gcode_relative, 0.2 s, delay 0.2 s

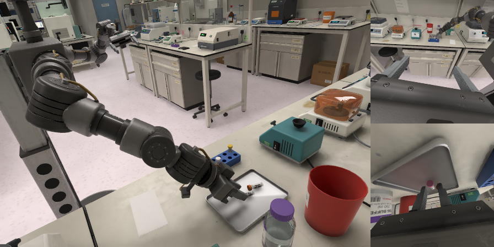R 383 -849 30, 66 -20 -72, 28 96 -1, 27. L 453 47 328, 0 -94 -33, -98 6 -17, 110. Camera 48 -1164 512, 44 76 -48, 83 -55 -10

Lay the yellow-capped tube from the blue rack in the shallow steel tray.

T1 G91 G1 X11.5 Y18.4 Z19.1 A-11.2 B8.4 C15.1 S27.2
